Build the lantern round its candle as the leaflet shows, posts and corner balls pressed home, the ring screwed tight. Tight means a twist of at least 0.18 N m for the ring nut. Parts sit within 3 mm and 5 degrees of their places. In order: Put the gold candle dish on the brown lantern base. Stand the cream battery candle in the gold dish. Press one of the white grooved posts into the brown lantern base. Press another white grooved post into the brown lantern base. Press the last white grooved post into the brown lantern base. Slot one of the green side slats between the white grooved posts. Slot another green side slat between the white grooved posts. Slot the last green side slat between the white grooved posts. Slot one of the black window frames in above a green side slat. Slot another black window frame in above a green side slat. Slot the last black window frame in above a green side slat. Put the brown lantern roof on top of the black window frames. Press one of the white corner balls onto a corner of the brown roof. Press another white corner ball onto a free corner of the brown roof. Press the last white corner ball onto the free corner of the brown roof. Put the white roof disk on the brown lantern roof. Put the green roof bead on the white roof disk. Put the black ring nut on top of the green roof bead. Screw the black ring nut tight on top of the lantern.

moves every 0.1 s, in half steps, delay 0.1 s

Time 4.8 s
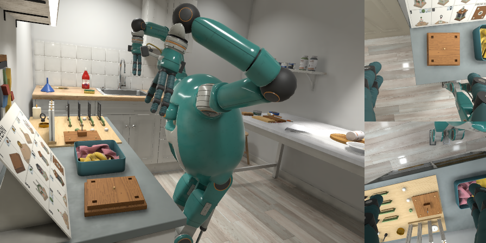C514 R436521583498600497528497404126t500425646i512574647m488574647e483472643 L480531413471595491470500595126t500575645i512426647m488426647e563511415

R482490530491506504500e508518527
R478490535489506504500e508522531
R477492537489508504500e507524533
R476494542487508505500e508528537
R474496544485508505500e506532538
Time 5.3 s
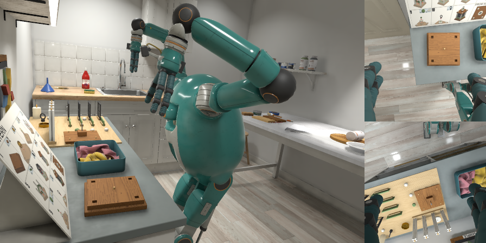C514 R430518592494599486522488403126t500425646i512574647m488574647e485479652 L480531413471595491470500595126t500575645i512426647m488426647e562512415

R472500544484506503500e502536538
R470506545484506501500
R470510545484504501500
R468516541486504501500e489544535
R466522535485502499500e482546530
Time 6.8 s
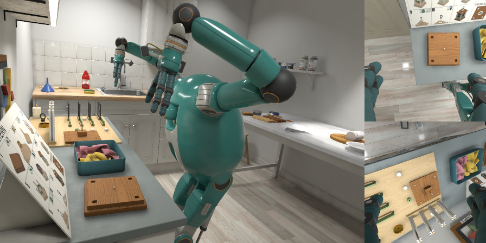C514 R403539605503590457527458413126t500425646i512574647m488574647e461509667 L480531413471595491470500595126t500575645i512426647m488426647e562511415

R474528471510486500500e454502477
R478524470513486502500e458490472
R478522472513486502500e462486471
R479516476515486503500e467480470
R482514479517488505500e471476469
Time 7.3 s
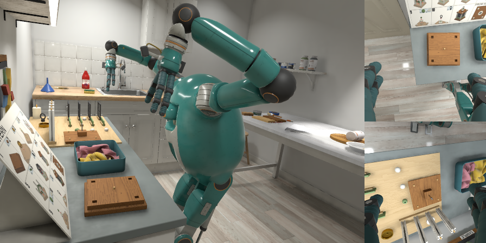C514 R397546598508594467539467414126t500425646i512574647m488574647e449507659 L480531413471595491470500595126t500575645i512426647m488426647e562512415

R482508483517488505500e476476470
R483504487517490505500e480474471
R484502493518492507500e484472473
R487498495516492507500e491470475
R487496498515494505500e491476477
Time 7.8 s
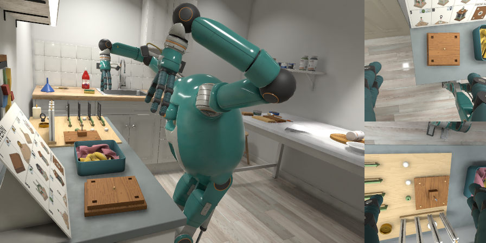C514 R392548595506599484549483414126t500425646i512574647m488574647e444499652 L480531413471595491470500595126t500575645i512426647m488426647e562511415

R488494500513494505500e494476479
R488494502513496505500e498476482
R491492504511498506500e499480486
R493494504509498504500e500484488
R495494503507498505500e502486491
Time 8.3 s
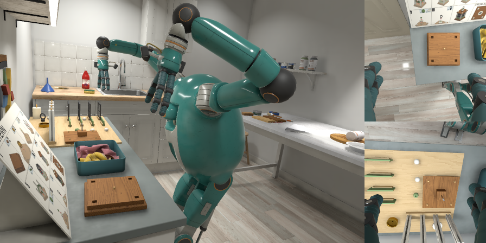C514 R389546595502600496553496415126t500425646i512574647m488574647e443494647 L480531413471595491470500595126t500575645i512426647m488426647e562511415

R496496503507498503500
R498496502
hold
hold
R504502507t500502500i500498500m500498500
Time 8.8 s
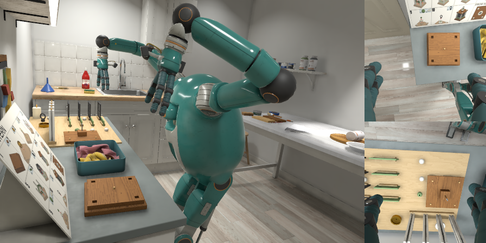C514 R388545596500600500554500416126t500425646i512574647m488574647e443493646 L480531413471595491470500595126t500575645i512426647m488426647e562511415

R510504518t500511500i500489500m500489500
R520508539t500512500i500488500m500488500
R528512560t500510499i500489499m500489499
R538516576t500508499i500490499m500490499
R544518585t500506500i500489500m500489500
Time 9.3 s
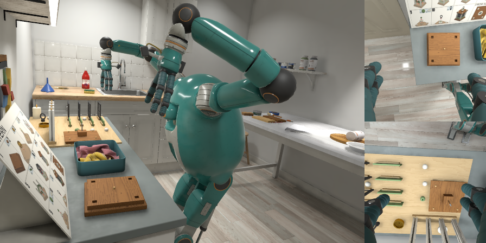C514 R393547606500600500554500416105t500438646i512560647m488560647e451499657 L480531413471595491470500595126t500575645i512426647m488426647e562511415

R547520591t500506500i500488500m500488500
R550520594t500506500i500494500m500494500
R550520594t500507500i500495500m500495500
R547520592t500508500i500496500m500496500
R548522594t500499500i500498500m500498500e570556535
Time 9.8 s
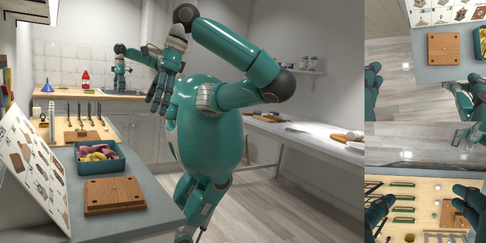C514 R407553631500600499554499416084t500447646i512548647m488548647e469516672 L480531413471595491470500595126t500575645i512426647m488426647e562512415

R548522596t500507501i500491500m500491500e579542529
R548522596t500503500i500499500m500499500e582524520
R548520594t500505500e578510513
R545516591t500505499i500497500m500497500e579496507
R541514583t500501500i500501500m500501500e571482500
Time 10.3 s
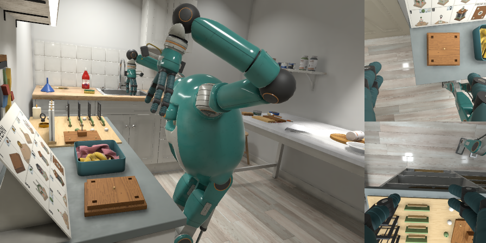C514 R420558658500600499554499416074t500453646i512544647m488544647e490522677 L480531413471595491470500595126t500575645i512426647m488426647e562512415

R537512570e558478496
R528508556e546476495
R518508537t500499500e529478494
R510506520e515486495
R504502509
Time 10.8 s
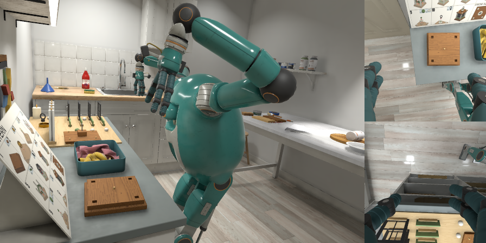C514 R428561673500600500554499416073t500454646i512544647m488544647e501517675 L480531413472595491470500595126t500575645i512426647m488426647e562512415

hold
hold
hold
B500499502
B499498508
B499496517
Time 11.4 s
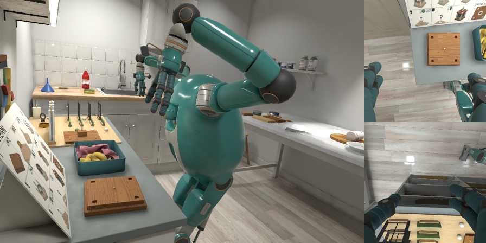C514 R427561673500600500554500416074t500454646i512544647m488544647e500517675 L481531413472595491470500595126t500575645i512426647m488426647e563512416

B498493526
B498490534
B497488542
B497486550
B497484557
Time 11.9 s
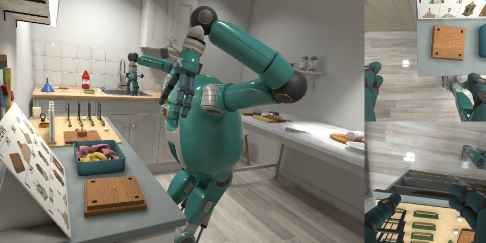C514 R409561664500600500566500425074t500454646i512544647m488544647e481517676 L500531414473595487456500590126t500575645i512426647m488426647e580512428

B496482563
B496481567
B496480572
B496479576
R500500500500498502500 B495477579
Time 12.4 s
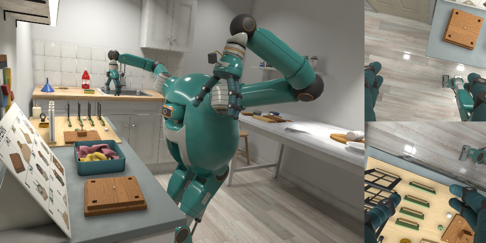C514 R383561644500600500581500442074t500454646i512544647m488544647e446517671 L530531421477595481437500577126t500575645i512426647m488426647e607512458

B495477580
B496477581
R500500498 B496477581
B496478579
B496479577
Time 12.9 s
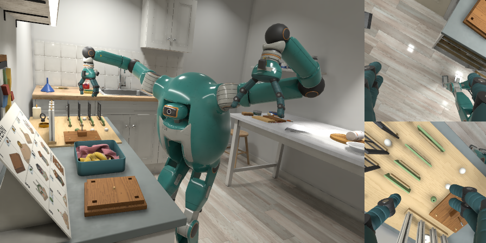C514 R357561609500600500596500470074t500454646i512544647m488544647e409517655 L564531441483595475416500554126t500575645i512426647m488426647e627512500

B496479574
B496480570
B496482566
B496484559
B497485553
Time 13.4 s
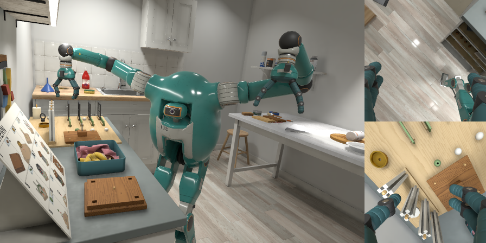C514 R344561570500600500600500499074t500454646i512544647m488544647e383517632 L590531469491595471404500528126t500575645i512426647m488426647e634512539

B497487546
B497489538
B498492530
B499494521
B499497513
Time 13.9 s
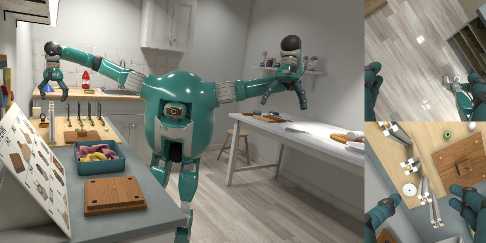C514 R341561551500600500599500513074t500454646i512544647m488544647e372517618 L599531484495595470401500515126t500575645i512426647m488426647e633512559

hold
hold
hold
hold
hold
